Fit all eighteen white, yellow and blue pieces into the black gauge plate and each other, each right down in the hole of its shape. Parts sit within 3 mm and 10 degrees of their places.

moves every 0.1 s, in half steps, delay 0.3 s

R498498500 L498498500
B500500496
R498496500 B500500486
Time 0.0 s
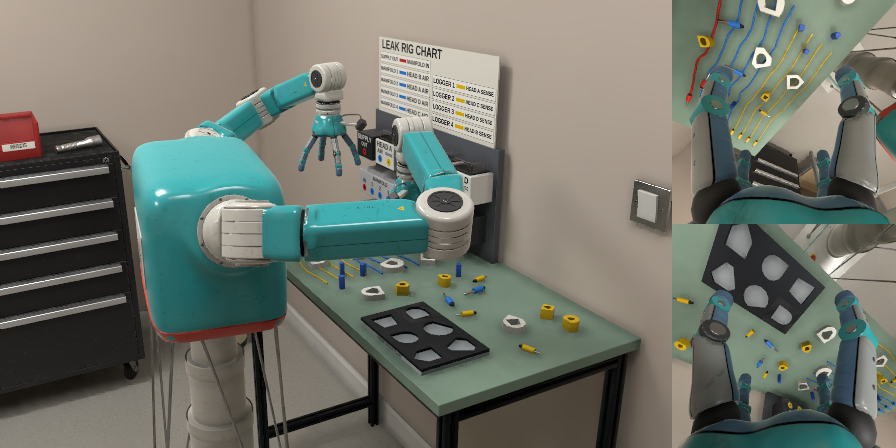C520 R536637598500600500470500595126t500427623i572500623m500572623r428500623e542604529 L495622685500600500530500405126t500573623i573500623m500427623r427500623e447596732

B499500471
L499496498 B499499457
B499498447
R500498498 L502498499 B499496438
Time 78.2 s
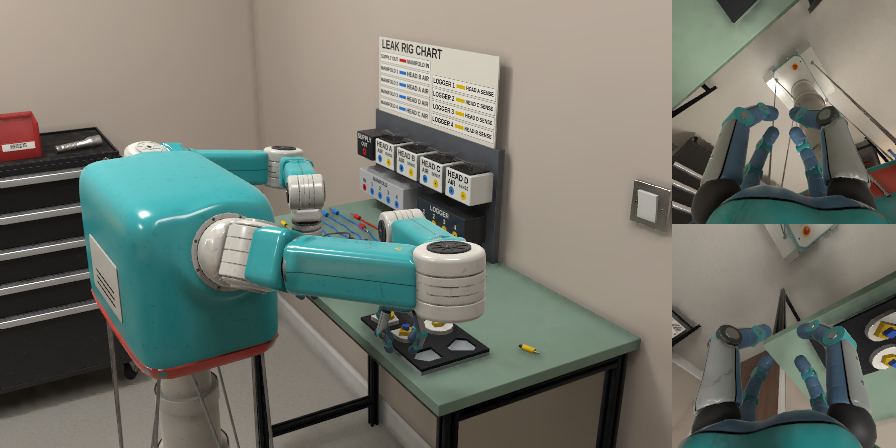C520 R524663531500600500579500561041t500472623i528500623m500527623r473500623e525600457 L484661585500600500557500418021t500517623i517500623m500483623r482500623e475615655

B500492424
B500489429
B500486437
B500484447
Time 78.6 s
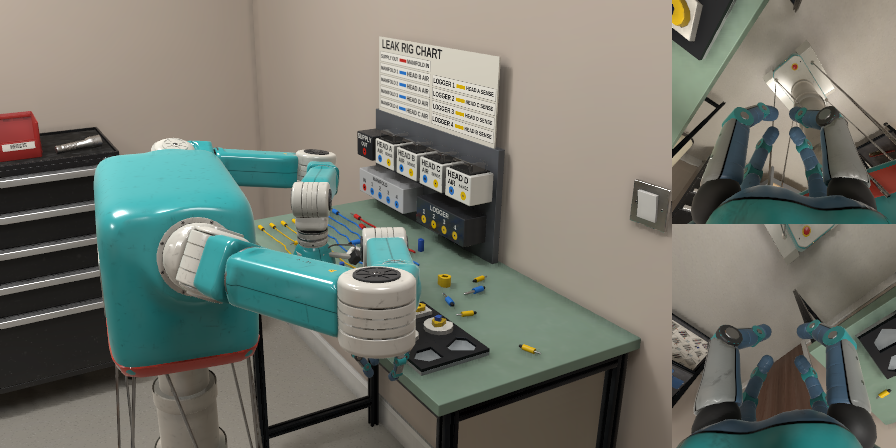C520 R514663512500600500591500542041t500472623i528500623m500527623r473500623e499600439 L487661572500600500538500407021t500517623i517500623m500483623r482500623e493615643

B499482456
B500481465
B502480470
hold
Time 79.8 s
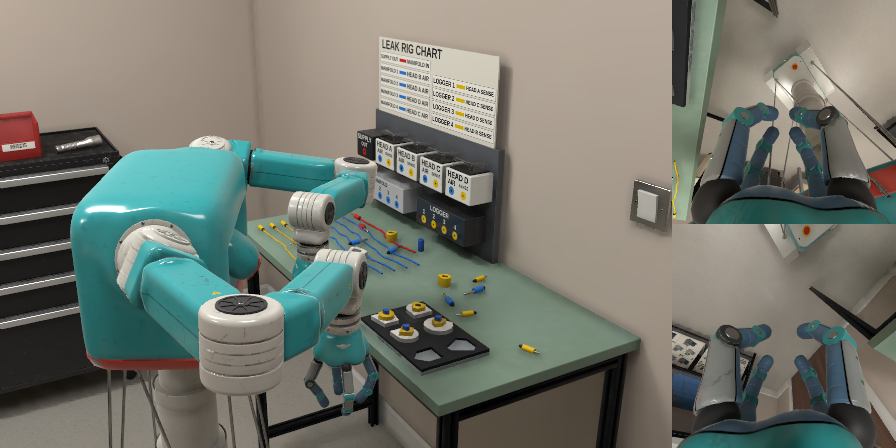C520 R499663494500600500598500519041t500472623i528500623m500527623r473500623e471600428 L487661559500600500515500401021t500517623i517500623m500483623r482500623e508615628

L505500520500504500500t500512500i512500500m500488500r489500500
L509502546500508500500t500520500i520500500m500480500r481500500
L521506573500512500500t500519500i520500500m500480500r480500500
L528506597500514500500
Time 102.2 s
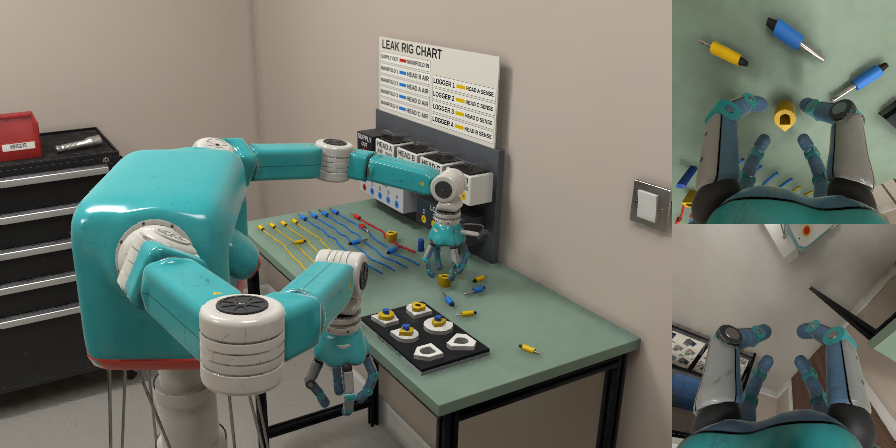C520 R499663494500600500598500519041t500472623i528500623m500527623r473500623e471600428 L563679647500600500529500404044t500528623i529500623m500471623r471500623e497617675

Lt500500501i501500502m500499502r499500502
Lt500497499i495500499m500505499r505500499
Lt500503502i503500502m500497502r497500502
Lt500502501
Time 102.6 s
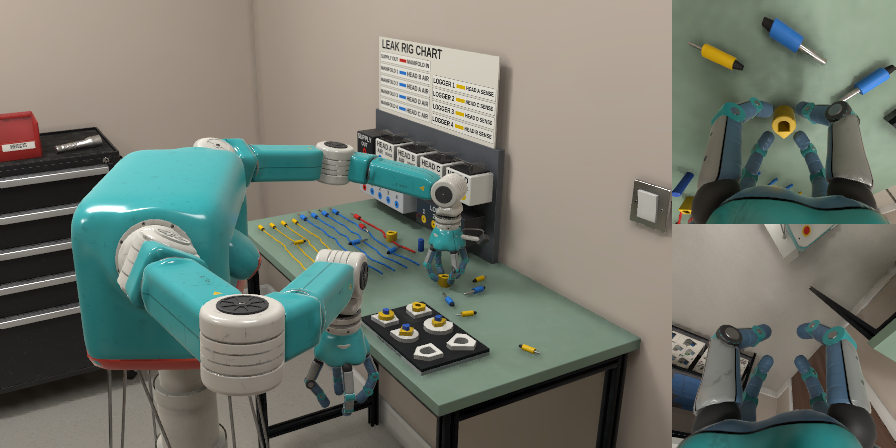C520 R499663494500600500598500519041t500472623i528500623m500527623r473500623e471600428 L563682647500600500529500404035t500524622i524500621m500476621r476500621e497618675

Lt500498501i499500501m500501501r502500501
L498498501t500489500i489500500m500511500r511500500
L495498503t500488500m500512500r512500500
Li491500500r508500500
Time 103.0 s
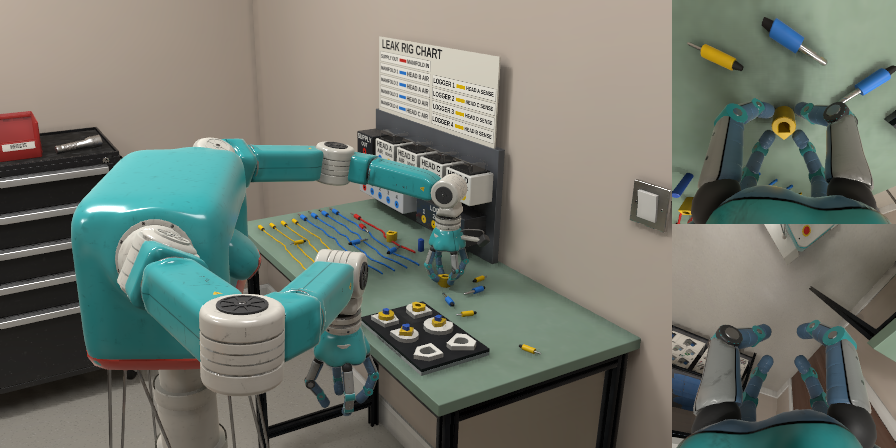C520 R499663494500600500598500519041t500472623i528500623m500527623r473500623e471600428 L563682647500600500529500404038t500526623i525500623m500475623r475500623e497618675

Lt500496498i493500497m500506497r507500497
L498496500t500491494i485500491m500515491r515500491
L500490500t500485490i477500485m500523485r523500485
L498470500i479500487m500522487r522500486
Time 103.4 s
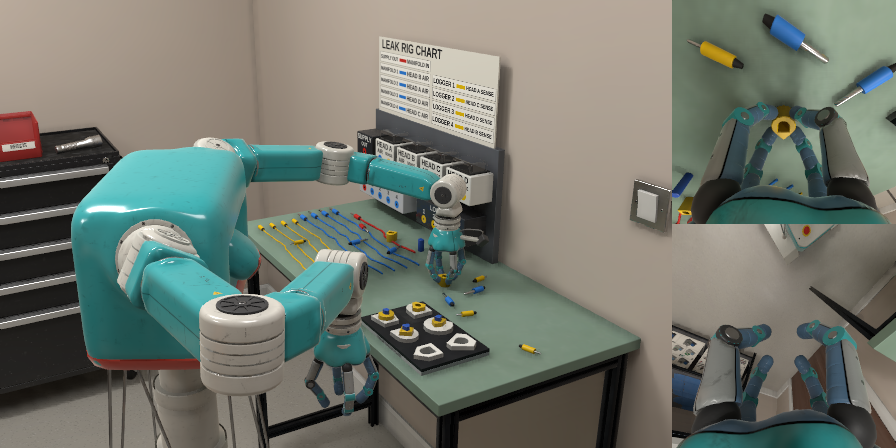C520 R499663494500600500598500519041t500472623i528500623m500527623r473500623e471600428 L562682647500600500529500404023t500518624i518500624m500481625r482500624e496618675

L499452498t500486492m500521488r521500487
L497444489500496500500t500487493i480500489
L495444478500490500500
L496460450500480500500
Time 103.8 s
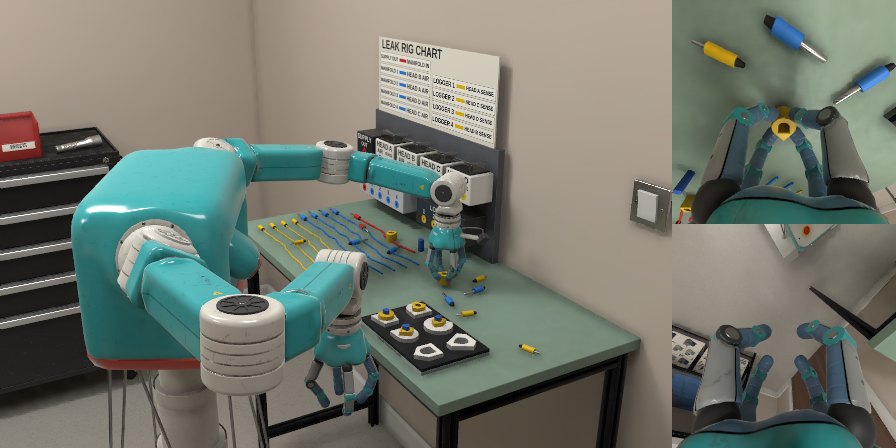C520 R499663494500600500598500519041t500472623i528500623m500527623r473500623e471600428 L562678647500600500529500404021t500516622i517500622m500482623r483500623e496615676

L497478419500468500500
L499492395500462500500
L502496383500460500500
L499498378500460500500
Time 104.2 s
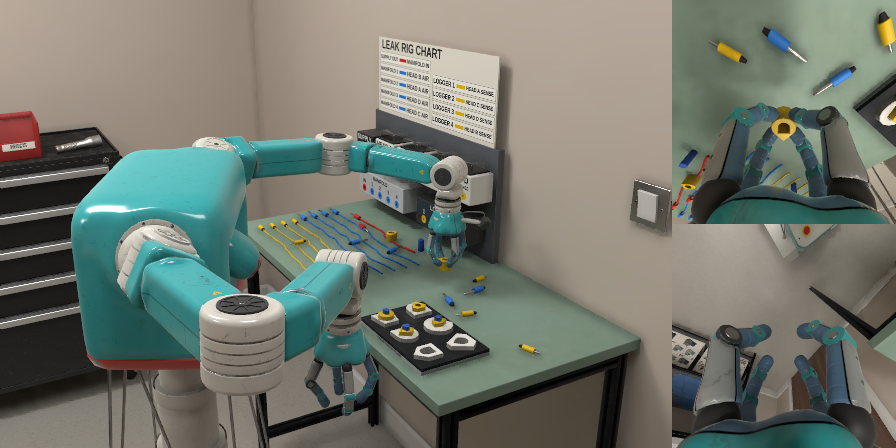C520 R499663494500600500598500519041t500472623i528500623m500527623r473500623e471600428 L562669639500600500539500408021t500516622i517500622m500482623r483500622e499612672

L495496377500460500500
L495496377500458500500
L495496377500458498500
L493496379500460498500
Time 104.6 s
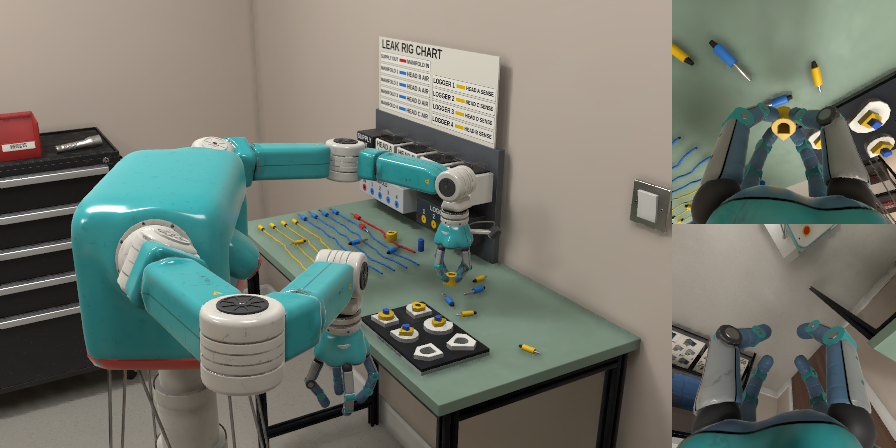C520 R499663494500600500598500519041t500472623i528500623m500527623r473500623e471600428 L562669614500600500565500424021t500516622i517500622m500482623r483500622e505613656

L492496383500460500500
L493494395500462500500
L494494414500466500500
L497502444499476498500
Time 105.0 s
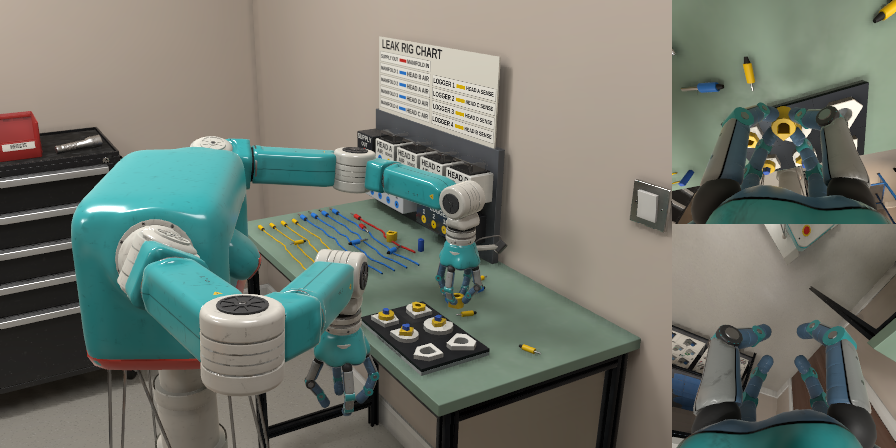C520 R499663494500600500598500519041t500472623i528500623m500527623r473500623e471600428 L560669587500600500585500447021t500516622i517500622m500482623r483500622e508613634

L499510471499486498500
L499518489
L499520496500498500500
L500512500
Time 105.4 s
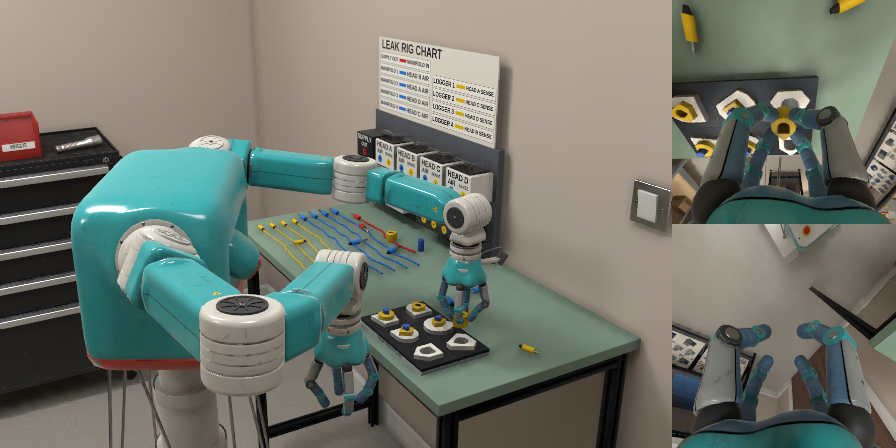C520 R499663494500600500598500519041t500472623i528500623m500527623r473500623e471600428 L560670571500600500594500467021t500516622i517500622m500482623r483500622e507613621

hold
L498498501
hold
L498496500
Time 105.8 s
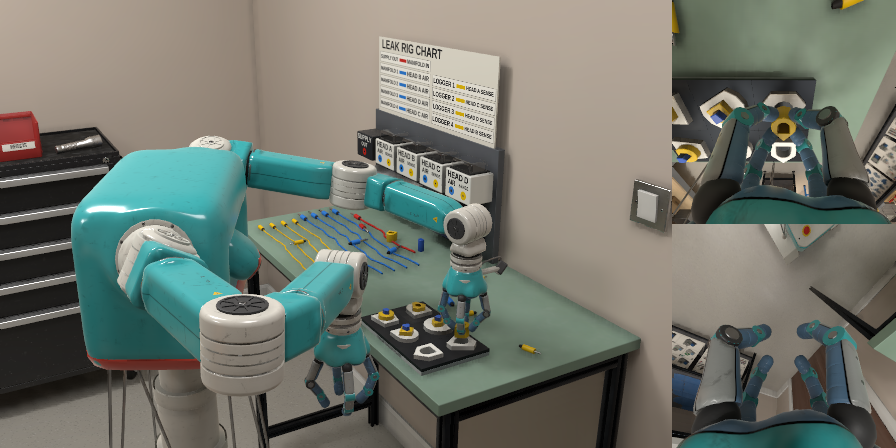C520 R499663494500600500598500519041t500472623i528500623m500527623r473500623e471600428 L560674570500600500595500468021t500516622i517500622m500482623r483500622e507615620

hold
hold
L498500501500498500500
L498506501502496500500
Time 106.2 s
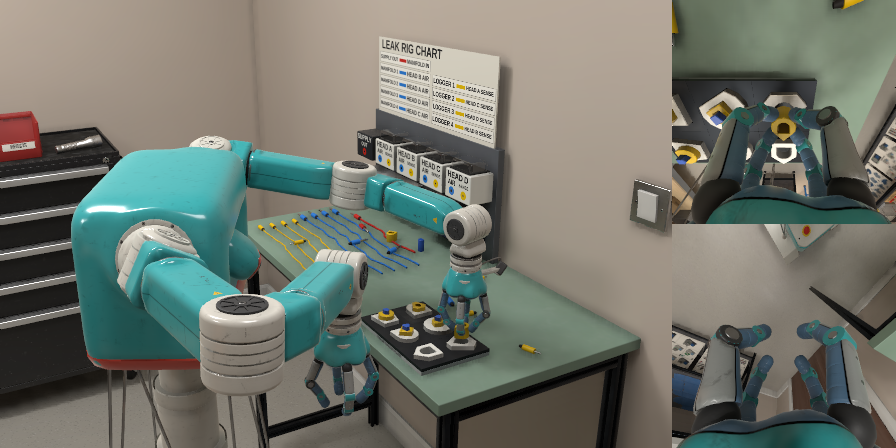C520 R499663494500600500598500519041t500472623i528500623m500527623r473500623e471600428 L560674570500600500595500468021t500516622i517500622m500482623r483500622e507615620

L500508502
L500508500
L498508500
L498508500m499521487
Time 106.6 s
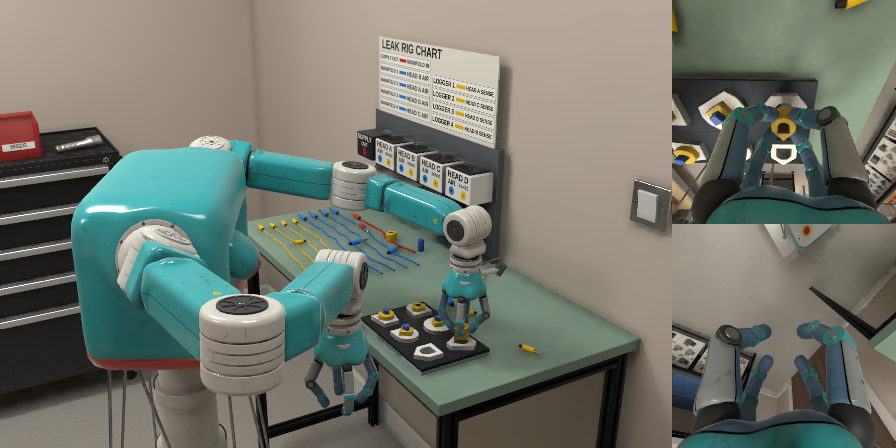C520 R499663494500600500598500519041t500472623i528500623m500527623r473500623e471600428 L560675570500600501595501470021t500516622i517500622m500482623r483500622e507615619

hold
hold
hold
L500500502t500490495i485500492m499516491r516500491
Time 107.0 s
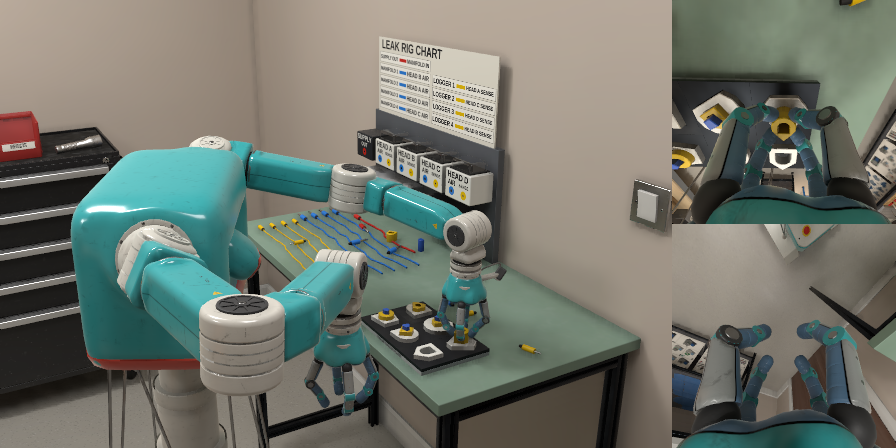C520 R499663494500600500598500519041t500472623i528500623m500527623r473500623e471600428 L560677570500600501595501470021t500516622i517500622m500482622r483500622e506617618

L500504502t500497499i495500498m500506498r506500498
Lt500501500i501500500m500499500r499500500
L500500500t500502500i502500500m500498500r498500500
Lt500503500i503500500m500497500r497500500
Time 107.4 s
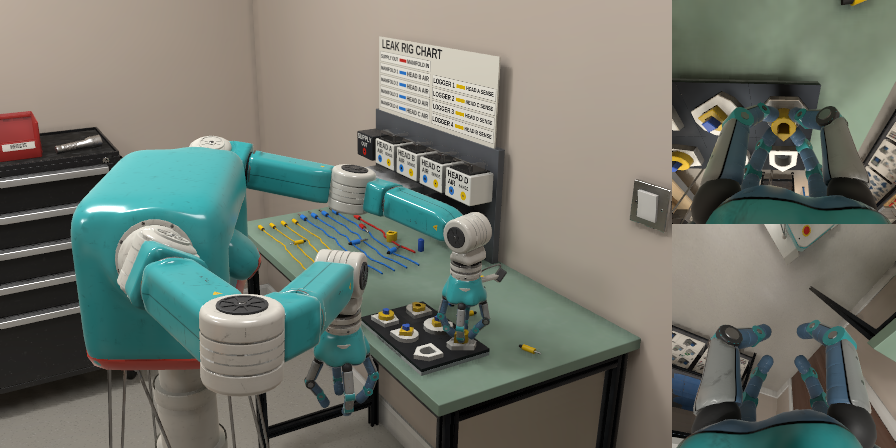C520 R499663494500600500598500519041t500472623i528500623m500527623r473500623e471600428 L560678570500600501595501470021t500517622i517500622m500482622r483500622e506617618

L498492500t500504500i504500500m500496500r497500500
L496478499t500507500i507500500m500493500r493500500
L495466503t500506500m500495500r494500500
L494464515500494500500i505500500
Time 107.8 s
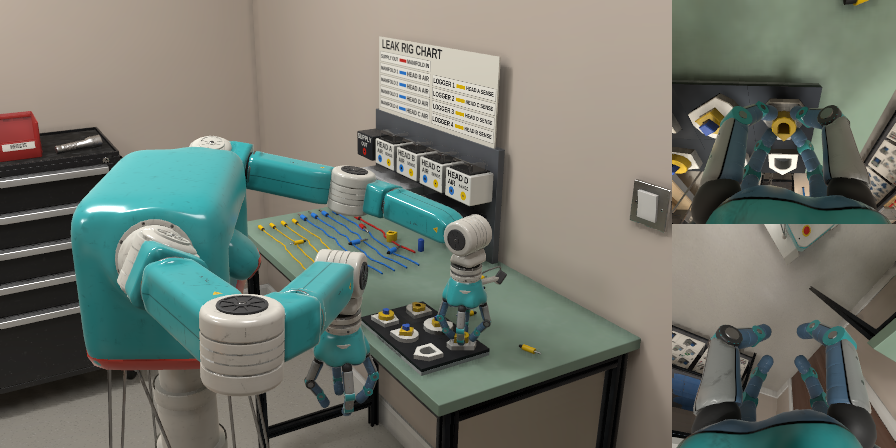C520 R499663494500600500598500519041t500472623i528500623m500527623r473500623e471600428 L560679570500600501595501470027t500519623i519500623m500479623r480500623e506617618

L493468535500488500500t500502500m500498500
L489480569498480500500e507508590
L484492599498474500500e499514619
L481498621500470500500
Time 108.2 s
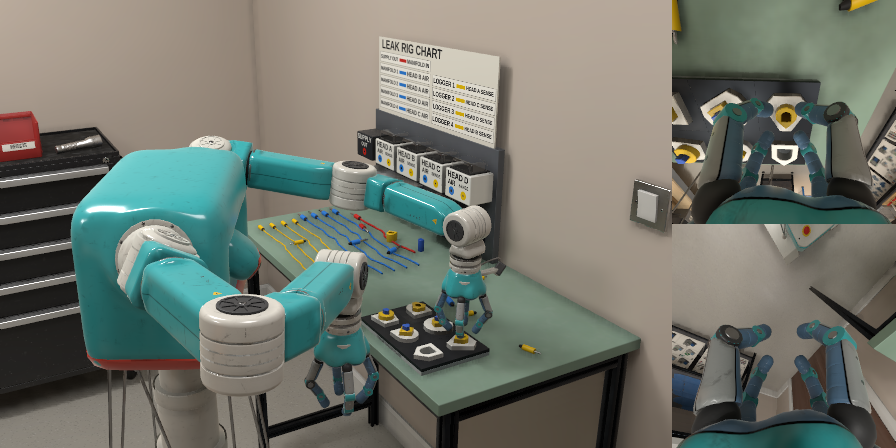C520 R499663494500600500598500519041t500472623i528500623m500527623r473500623e471600428 L559673573500600501596500473038t500526623i526500623m500474623r474500623e508614625

L477500626500470502500
L477500626500470502500
L480498625500468500500
L477498626500468500500
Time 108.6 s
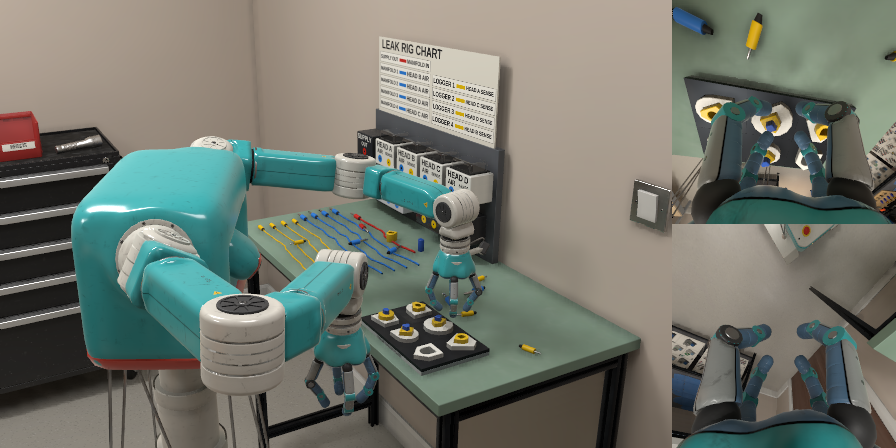C520 R499663494500600500598500519041t500472623i528500623m500527623r473500623e471600428 L556672595500600500600500492040t500526623i527500623m500473623r473500623e506616651

L475498628501470502500
L475496628501470502500
L477494628500468500500
L476494632500468500500
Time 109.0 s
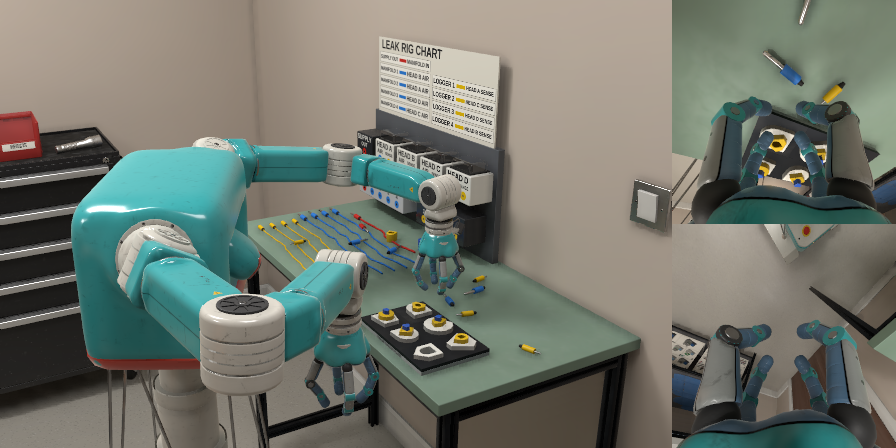C520 R499663494500600500598500519041t500472623i528500623m500527623r473500623e471600428 L552672623500600500599500516040t500526623i527500623m500473623r473500623e497616674

L478494633500470500500
L479492629500470500500
L479490627500468500500
L479492629500468500500
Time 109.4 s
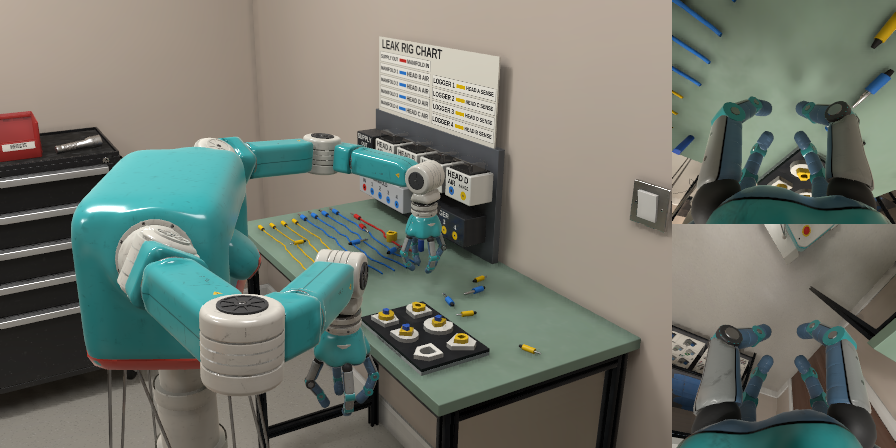C520 R499663494500600500598500519041t500472623i528500623m500527623r473500623e471600428 L547672651500600500592500539040t500526623i527500623m500473623r473500623e484614691

L476494632500470500500
L476496630500470500500
L475500628502470500500
L477498626502468500500
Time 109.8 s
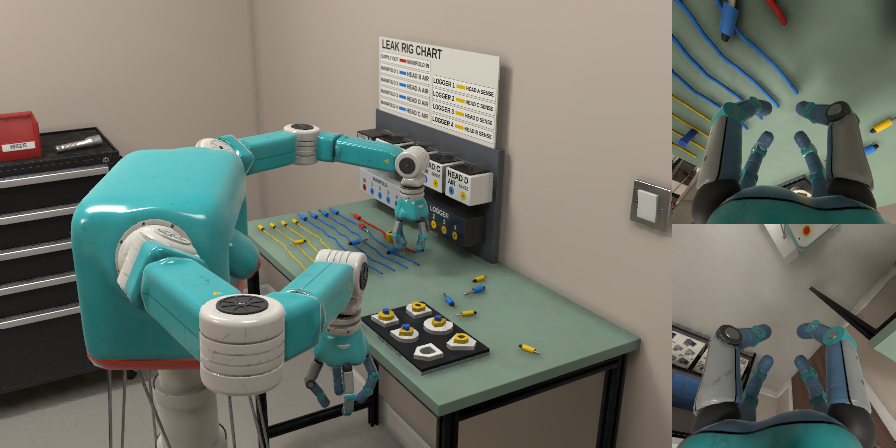C520 R499663494500600500598500519041t500472623i528500623m500527623r473500623e471600428 L543671679500600500580500559040t500526623i527500623m500473623r473500623e473610701

L478496622500468500500
L481500602500474500500
L483508578500478500500
L489518545502486499500
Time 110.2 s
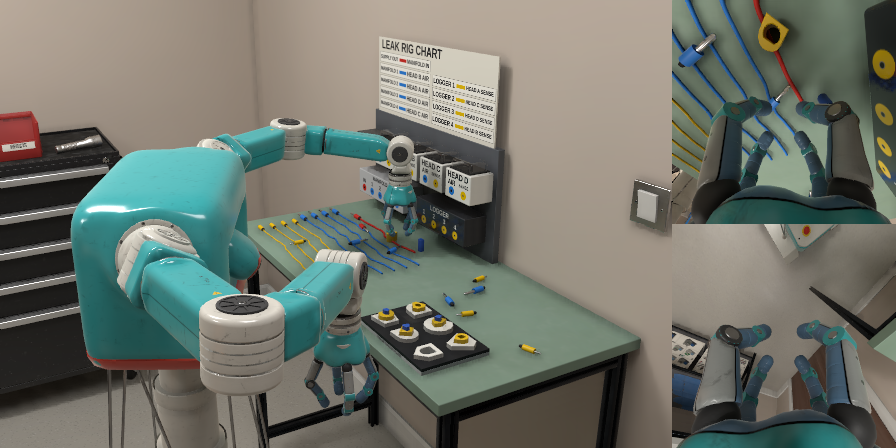C520 R499663494500600500598500519041t500472623i528500623m500527623r473500623e471600428 L539671707500600500564500577040t500526623i527500623m500473623r473500623e467609704

L496524516502494499500
L500520502
L500510500
L500502500500500500500
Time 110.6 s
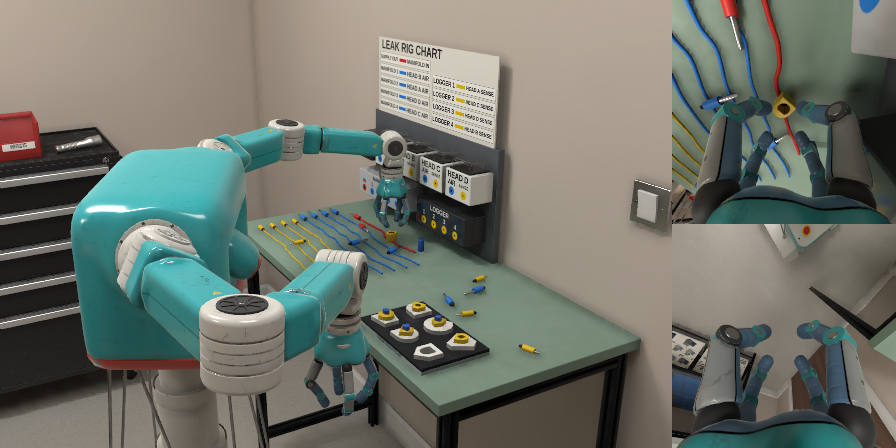C520 R499663494500600500598500519041t500472623i528500623m500527623r473500623e471600428 L536675722500600500553500585040t500526623i527500623m500473623r473500623e466611704

hold
hold
L497502495500496500500
L494508492500494500500
